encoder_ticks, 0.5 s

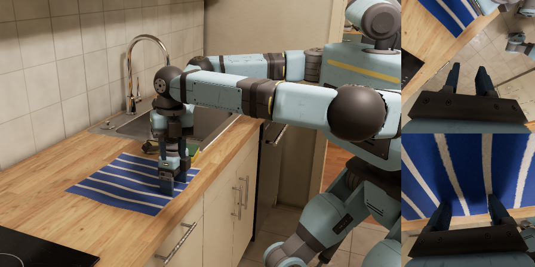R joints 87 27 -100 87 -93 78 106, 643 -127 924, 0 0 -100, -71 -70 0, 76. L joints 99 10 -96 68 -79 89 -41, 691 12 1093, 0 0 -100, -99 14 0, 34. Torso joints 288. Camera 956 846 1485, -35 -86 -37, -93 37 1
3033,2355,910,3037,995,2939,3251,76,3178,2163,951,2826,1144,3063,1586,34,288

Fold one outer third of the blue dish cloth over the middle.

3074,2343,917,3016,991,2980,3242,76,3149,2133,930,2703,1133,3042,1741,34,288
